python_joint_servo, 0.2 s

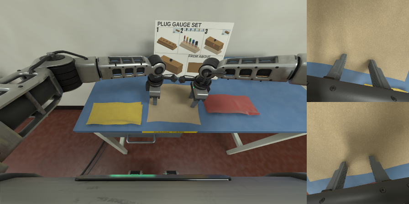R joints 87 45 -111 100 -96 68 -30, 438 -209 874, 0 0 -100, 100 -6 0, 50. L joints 77 9 -95 78 78 -80 -23, 451 -11 878, 0 0 -100, -100 7 0, 51. Torso joints 457. Base. Head 0 54. Camera 113 0 1320, 58 0 -81, 0 -100 0
right.servo_j([1.519, 0.787, -1.931, 1.739, -1.679, 1.185, -0.528])
right.gripper.move(0.050)
left.servo_j([1.336, 0.161, -1.664, 1.366, 1.364, -1.394, -0.404])
left.gripper.move(0.051)
torso.move(0.457)
base.move(0.000, 0.000, 0.000)
head.move(-0.002, 0.949)

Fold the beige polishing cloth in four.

right.servo_j([1.518, 0.787, -1.931, 1.739, -1.681, 1.183, -0.527])
left.servo_j([1.336, 0.162, -1.664, 1.368, 1.364, -1.394, -0.403])
head.move(-0.005, 0.948)
